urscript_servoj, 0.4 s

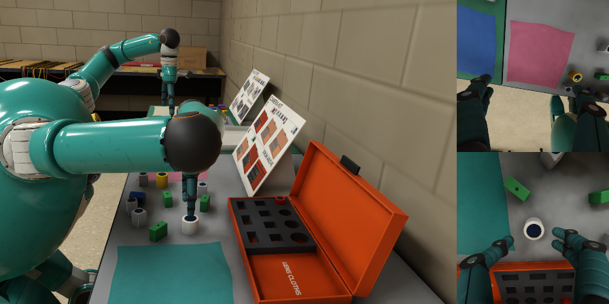R joints 122 71 -80 130 101 -84 3, 397 -140 84, -1 0 -100, 14 99 0, 62, tips 0 -40 146, 12 39 147, -12 39 147. L joints 127 102 -68 118 -63 105 -41, 401 328 231, -1 0 -100, 0 -100 0, 126, tips 0 75 145, 12 -74 147, -12 -74 147. Torso joints 337. Base. Camera 250 -939 518, 27 90 -34, 96 -27 5
servoj([2.1280, 1.2427, -1.3970, 2.2626, 1.7560, -1.4588, 0.0495]) # right
rq_move(130) # right
set_thumb([0.000, -0.040, 0.146]) # right
set_index([0.012, 0.039, 0.147]) # right
set_middle([-0.012, 0.039, 0.147]) # right
servoj([2.2244, 1.7890, -1.1936, 2.0639, -1.1015, 1.8312, -0.7122]) # left
rq_move(0) # left
set_thumb([0.000, 0.075, 0.145]) # left
set_index([0.012, -0.074, 0.147]) # left
set_middle([-0.012, -0.074, 0.147]) # left
set_torso([0.337])
set_base([0.000, 0.000, 0.0000])

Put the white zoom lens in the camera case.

servoj([2.1170, 1.2385, -1.4030, 2.2648, 1.7393, -1.4521, 0.0535]) # right
rq_move(129) # right
set_base([0.000, 0.000, -0.0001])
